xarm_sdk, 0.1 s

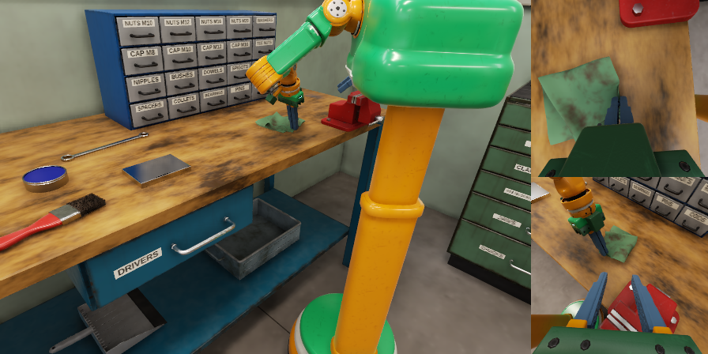R 306 79 1030, 12 70 -70, 99 -17 1, 41. L 277 232 898, 28 -20 -94, -69 -72 -5, 2. Camera -830 361 1293, 88 -3 -48, -1 -100 4
right.set_servo_cartesian([306.2, 79.2, 1030.2, 179.4, -45.2, 80.8])
right.set_gripper_position(436)
left.set_servo_cartesian([277.0, 232.1, 898.1, -177.0, -19.9, -44.9])
left.set_gripper_position(19)

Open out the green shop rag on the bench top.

right.set_servo_cartesian([301.3, 100.9, 1019.4, 179.5, -45.2, 82.0])
left.set_servo_cartesian([281.1, 240.5, 911.9, -182.6, -20.9, -40.0])
